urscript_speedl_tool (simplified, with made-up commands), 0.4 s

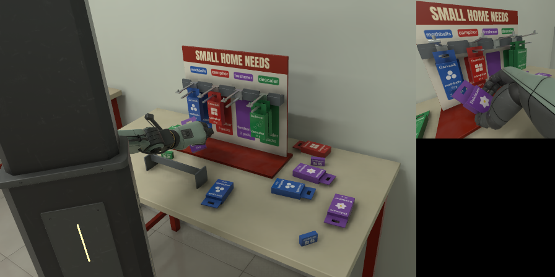R -108 662 1254, 4 66 75, 96 -24 16, 52, tips 18 19 149, 31 90 150, 8 91 150, -13 52 68. Base. Camera 1522, -4 47 88, 100 9 0

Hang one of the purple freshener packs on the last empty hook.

speedl(in_tool([-0.036, 0.066, -0.059, -0.38, 0.29, 0.40]), a=5)
rq_move(172)
set_thumb([0.000, 0.000, 0.000])
set_index([0.000, 0.000, 0.000])
set_middle([0.000, 0.000, 0.000])
set_ring([0.000, 0.000, 0.000])
set_base([0.000, 0.000, 0.000])
